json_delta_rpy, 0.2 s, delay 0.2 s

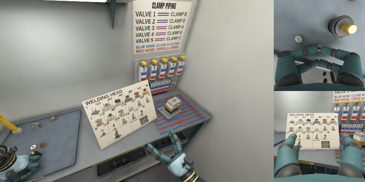R 356 -64 1012, 76 64 7, 64 -77 0, 112, tips 19 -66 131, 19 66 131, -19 66 131, -19 -66 131. L 171 551 861, -1 0 -100, 76 -65 0, 5, tips 19 10 108, 19 -11 108, -19 -6 109, -19 6 109. Base. Camera 135 15 1466, 77 12 -62, 16 -99 0

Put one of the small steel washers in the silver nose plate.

{"left": {"grip": 0.00}}
